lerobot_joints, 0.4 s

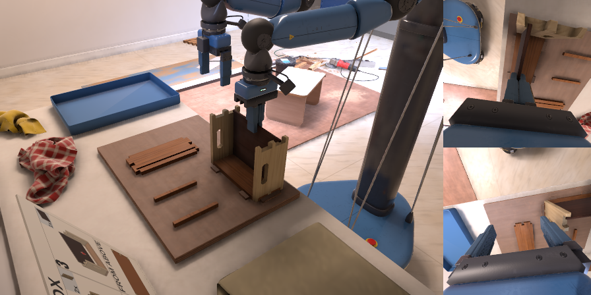R joints -2 28 78 0 -105 1, 598 -201 221, 0 0 -100, -1 100 0, 94. L joints -21 41 45 -1 -86 -69, 621 13 164, 0 1 -100, 100 0 0, 5. Torso joints 815. Base. Camera 1120 594 617, -47 -68 -56, -82 57 -1
{"right_j1.pos": -1.6, "right_j2.pos": 27.7, "right_j3.pos": 77.8, "right_j4.pos": -0.1, "right_j5.pos": -105.4, "right_j6.pos": 1.2, "right_grip.pos": 100, "left_j1.pos": -20.8, "left_j2.pos": 40.8, "left_j3.pos": 44.8, "left_j4.pos": -0.6, "left_j5.pos": -85.9, "left_j6.pos": -69.4, "left_grip.pos": 6, "t1.pos": 815.0, "forward.pos": 0.0, "left.pos": 0.0, "turn_left.pos": 0.0}

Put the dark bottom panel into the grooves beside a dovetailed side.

{"right_j1.pos": -1.6, "right_j2.pos": 27.9, "right_j3.pos": 77.6, "right_j4.pos": -0.1, "right_j5.pos": -105.3, "right_j6.pos": 1.2, "right_grip.pos": 100, "left_j1.pos": -20.8, "left_j2.pos": 41.4, "left_j3.pos": 42.8, "left_j4.pos": -0.6, "left_j5.pos": -84.7, "left_j6.pos": -69.4, "left_grip.pos": 0, "t1.pos": 814.9, "forward.pos": 0.0, "left.pos": 0.0, "turn_left.pos": 0.0}
